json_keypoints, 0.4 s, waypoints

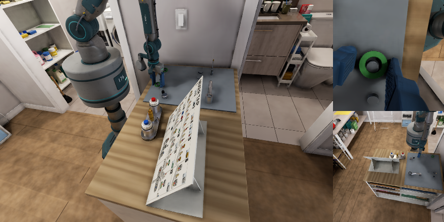R 359 53 21, -10 2 -100, -96 25 10, 47. Base. Camera 694 -761 615, -23 68 -70, 97 24 -8
{"arm": {"points": [370.3, 50.2, 140.7, 391.3, 44.6, 18.0, 326.5, 61.2, 24.6]}, "base": [0.0, 0.0, 0.000]}

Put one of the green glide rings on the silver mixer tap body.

{"arm": {"points": [368.0, 51.3, 140.2, 392.3, 44.7, 18.2, 327.4, 61.3, 22.9]}}
